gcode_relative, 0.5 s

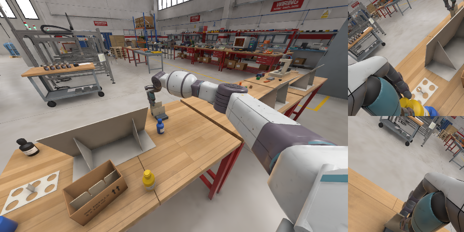R 996 -377 961, 0 0 -100, 100 -1 0, 0, tips 21 49 153, 30 66 154, 6 68 154. L 580 382 1157, 0 0 -100, -94 34 0, 20, tips 21 -37 153, 30 -75 154, 6 -78 154. Base. Head -34 34. Camera 208 -50 1412, 68 -46 -57, -56 -83 0

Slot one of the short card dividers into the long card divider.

T1 G91 G1 X-8.0 Y-1.9 Z64.4
T2 G91 G1 X0.0 Y0.0 Z0.0 A0.0 B0.0 C0.0 S4.6
